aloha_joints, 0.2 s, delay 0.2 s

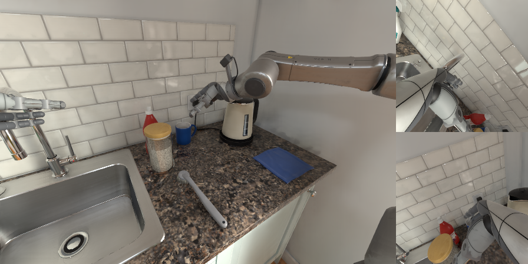R joints -50 118 60 107 -87 30 -89, 605 -311 272, 43 68 -59, 85 -53 0, 73, tips 9 -10 133, 16 112 134, 7 47 80, -11 43 71. L joints 69 50 -20 117 -126 86 -44, 619 62 334, 46 -85 -26, -79 -52 33, 104, tips 9 10 133, 25 -112 135, 7 -113 135, -11 -113 131. Torso joints 655. Camera 133 -49 466, 75 -45 -48, -52 -86 0
[1.209, 0.881, -0.342, 2.049, -2.192, 1.498, -0.762, 1.00, 0.009, 0.010, 0.133, 0.025, -0.112, 0.135, 0.007, -0.113, 0.135, -0.011, -0.113, 0.131, -0.870, 2.053, 1.054, 1.863, -1.519, 0.530, -1.551, 0.71, 0.009, -0.010, 0.133, 0.016, 0.112, 0.134, 0.007, 0.047, 0.080, -0.011, 0.043, 0.071, 0.655]

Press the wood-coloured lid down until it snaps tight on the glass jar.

[1.210, 0.881, -0.343, 2.050, -2.193, 1.499, -0.761, 1.00, 0.009, 0.010, 0.133, 0.025, -0.112, 0.135, 0.007, -0.113, 0.135, -0.011, -0.113, 0.131, -0.876, 2.020, 1.048, 1.850, -1.468, 0.511, -1.626, 0.71, 0.008, -0.010, 0.133, 0.016, 0.113, 0.134, 0.007, 0.047, 0.080, -0.011, 0.043, 0.071, 0.655]
